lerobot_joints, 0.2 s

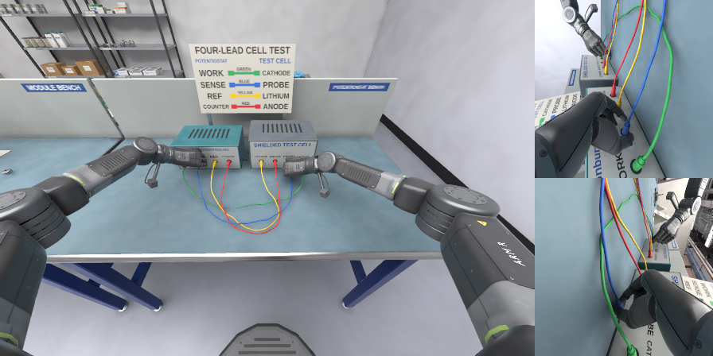R joints 78 29 -90 65 110 -26 -93, 681 -95 13, 70 5 -71, -7 100 0, 1, tips 15 35 124, 16 57 125, 7 45 63, -10 42 57, -22 41 51. L joints 81 42 -88 53 135 -43 -122, 696 286 49, 70 -2 -72, 3 100 0, 14, tips 14 -27 124, 16 -67 125, 6 -43 74, -10 -40 66, -21 -39 60. Torso joints 279. Base. Head 0 40. Camera 104 1 523, 73 0 -68, 0 -100 0
{"right_j1.pos": 78.1, "right_j2.pos": 29.4, "right_j3.pos": -89.9, "right_j4.pos": 64.5, "right_j5.pos": 110.1, "right_j6.pos": -26.2, "right_j7.pos": -93.4, "right_grip.pos": 1, "right_thumb_x.pos": 15.0, "right_thumb_y.pos": 34.7, "right_thumb_z.pos": 123.8, "right_index_x.pos": 16.3, "right_index_y.pos": 56.6, "right_index_z.pos": 125.4, "right_middle_x.pos": 6.8, "right_middle_y.pos": 44.7, "right_middle_z.pos": 63.4, "right_ring_x.pos": -10.4, "right_ring_y.pos": 42.2, "right_ring_z.pos": 56.7, "right_little_x.pos": -21.8, "right_little_y.pos": 41.5, "right_little_z.pos": 51.3, "left_j1.pos": 81.4, "left_j2.pos": 42.3, "left_j3.pos": -88.4, "left_j4.pos": 53.0, "left_j5.pos": 135.0, "left_j6.pos": -42.5, "left_j7.pos": -121.8, "left_grip.pos": 14, "left_thumb_x.pos": 14.5, "left_thumb_y.pos": -26.6, "left_thumb_z.pos": 123.9, "left_index_x.pos": 15.5, "left_index_y.pos": -66.9, "left_index_z.pos": 125.1, "left_middle_x.pos": 6.4, "left_middle_y.pos": -43.5, "left_middle_z.pos": 74.0, "left_ring_x.pos": -9.6, "left_ring_y.pos": -39.9, "left_ring_z.pos": 66.0, "left_little_x.pos": -21.5, "left_little_y.pos": -38.7, "left_little_z.pos": 59.6, "t1.pos": 279.0, "forward.pos": 0.0, "left.pos": 0.0, "turn_left.pos": 0.0, "pan.pos": -0.1, "tilt.pos": 40.0}

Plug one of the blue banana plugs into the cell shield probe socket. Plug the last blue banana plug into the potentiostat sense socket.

{"right_j1.pos": 78.0, "right_j2.pos": 29.4, "right_j3.pos": -90.0, "right_j4.pos": 64.4, "right_j5.pos": 110.1, "right_j6.pos": -26.3, "right_j7.pos": -93.4, "right_grip.pos": 1, "right_thumb_x.pos": 16.2, "right_thumb_y.pos": 49.2, "right_thumb_z.pos": 118.9, "right_index_x.pos": 18.9, "right_index_y.pos": 41.0, "right_index_z.pos": 119.5, "right_middle_x.pos": 6.8, "right_middle_y.pos": 44.6, "right_middle_z.pos": 63.2, "right_ring_x.pos": -10.6, "right_ring_y.pos": 42.3, "right_ring_z.pos": 56.7, "right_little_x.pos": -21.3, "right_little_y.pos": 40.9, "right_little_z.pos": 51.2, "left_j1.pos": 81.4, "left_j2.pos": 42.3, "left_j3.pos": -88.4, "left_j4.pos": 52.9, "left_j5.pos": 135.0, "left_j6.pos": -42.5, "left_j7.pos": -121.8, "left_grip.pos": 14, "left_thumb_x.pos": 14.4, "left_thumb_y.pos": -26.2, "left_thumb_z.pos": 123.9, "left_index_x.pos": 15.0, "left_index_y.pos": -66.7, "left_index_z.pos": 124.9, "left_middle_x.pos": 6.3, "left_middle_y.pos": -43.4, "left_middle_z.pos": 74.0, "left_ring_x.pos": -9.6, "left_ring_y.pos": -39.9, "left_ring_z.pos": 66.1, "left_little_x.pos": -21.3, "left_little_y.pos": -38.7, "left_little_z.pos": 59.7, "t1.pos": 279.0, "forward.pos": 0.0, "left.pos": 0.0, "turn_left.pos": 0.0, "pan.pos": -0.1, "tilt.pos": 40.0}
